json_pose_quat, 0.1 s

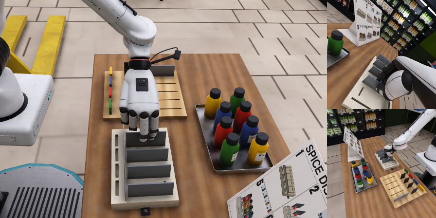R 533 -117 925, -1 -7 -100, 10 -99 7, 0, tips 22 55 176, 34 74 178, 9 75 178, -15 61 80, -31 59 72. Base. Camera 534 -839 1644, 5 76 -65, 100 -1 6
{"arm": {"position": [0.533, -0.117, 0.925], "rotation": [0.035, 0.998, 0.049, -0.008], "gripper": 0.000, "thumb": [0.022, 0.055, 0.176], "index": [0.034, 0.074, 0.178], "middle": [0.009, 0.075, 0.178], "ring": [-0.015, 0.061, 0.080], "little": [-0.031, 0.059, 0.072]}, "base": [0.000, 0.000, 0.000]}

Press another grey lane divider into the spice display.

{"arm": {"position": [0.534, -0.117, 0.925], "thumb": [0.024, 0.079, 0.167], "index": [0.031, 0.062, 0.173], "middle": [0.008, 0.063, 0.172], "ring": [-0.014, 0.061, 0.080], "little": [-0.030, 0.059, 0.072]}}
